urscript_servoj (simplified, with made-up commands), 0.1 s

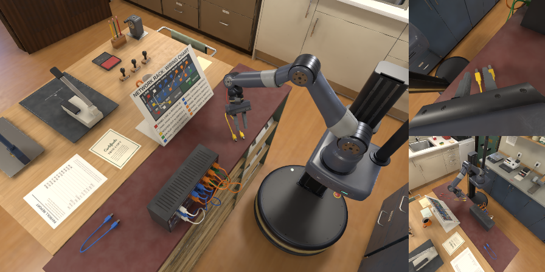R joints 85 56 63 26 95 34, 194 -442 944, 40 54 -74, 81 -58 1, 29. Torso joints 512. Base. Camera 950 -124 2005, -47 -33 -82, -58 81 0
servoj([1.4912, 0.9715, 1.1012, 0.4582, 1.6635, 0.5943])
rq_move(188)
set_torso([0.512])
set_base([0.000, 0.000, 0.0000])

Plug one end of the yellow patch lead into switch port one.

servoj([1.4897, 0.9836, 1.1008, 0.4597, 1.6600, 0.5929])
